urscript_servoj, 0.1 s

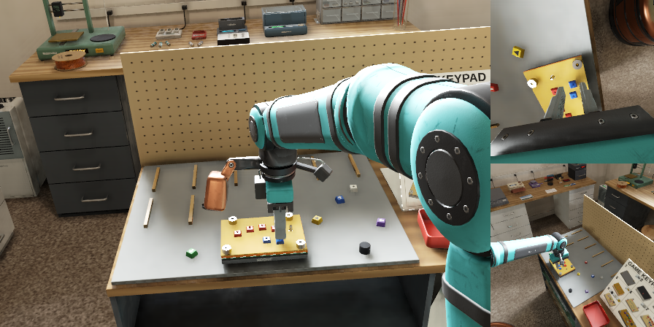R joints 8 8 107 0 65 -73, 700 -84 808, 0 0 -100, -91 42 0, 28. Base. Camera -30 287 1412, 81 -34 -49, -42 -91 -6
servoj([0.1319, 0.1343, 1.8681, 0.0053, 1.1336, -1.2684])
rq_move(189)
set_base([0.000, 0.000, 0.0000])

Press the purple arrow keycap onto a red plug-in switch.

servoj([0.1562, 0.1341, 1.8634, 0.0055, 1.1397, -1.2491])
